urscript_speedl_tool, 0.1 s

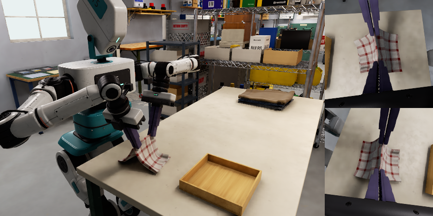R -99 403 737, 21 91 36, 87 -1 -49, 3. L -48 405 826, -20 91 -36, -87 0 49, 3. Base. Camera 499, -1 34 94, 100 2 0

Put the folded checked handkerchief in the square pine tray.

speedl(in_tool([0.052, 0.014, -0.113, -0.05, 0.02, -0.02]), a=5) # right
rq_move(244) # right
speedl(in_tool([0.054, -0.017, -0.112, 0.03, 0.02, 0.01]), a=5) # left
rq_move(244) # left
set_base([0.000, 0.000, 0.00])
